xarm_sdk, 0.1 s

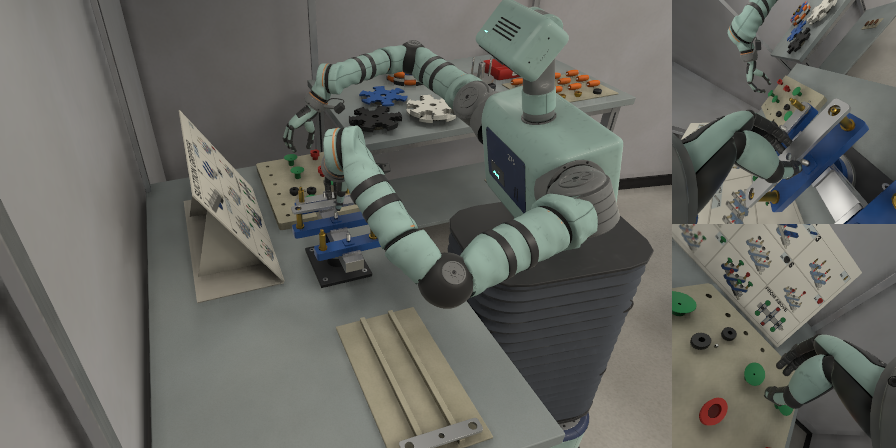R 537 -380 89, 0 0 -100, 99 12 0, 27, tips 13 20 104, 18 60 106, 3 59 105. L 507 5 149, 4 -2 -100, -9 100 -2, 19, tips 13 -22 104, 18 -54 105, 3 -54 105. Base. Camera 656 911 750, -13 -80 -58, -98 18 -3
right.set_servo_cartesian([536.6, -380.1, 89.2, 180.0, 0.0, 97.1])
right.set_gripper_position(290)
right.move_thumb(12.7, 19.6, 104.4)
right.move_index(17.6, 60.0, 105.7)
right.move_middle(3.3, 59.4, 104.9)
left.set_servo_cartesian([506.5, 4.5, 149.4, -178.7, 2.3, -175.0])
left.set_gripper_position(203)
left.move_thumb(12.6, -22.5, 104.3)
left.move_index(18.4, -54.1, 105.1)
left.move_middle(3.0, -54.5, 104.9)
base.move(0.0, 0.0, 0.0)

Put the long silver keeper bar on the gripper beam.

right.set_servo_cartesian([536.6, -380.2, 89.2, 180.0, 0.0, 97.1])
right.set_gripper_position(288)
right.move_thumb(12.8, 19.4, 104.5)
left.set_servo_cartesian([506.0, 4.7, 146.9, -178.3, 2.1, -174.0])
left.set_gripper_position(46)
left.move_thumb(13.8, -36.0, 100.9)
left.move_index(17.9, -46.1, 102.8)
left.move_middle(3.3, -49.2, 103.0)
base.move(0.1, -0.2, 0.0)
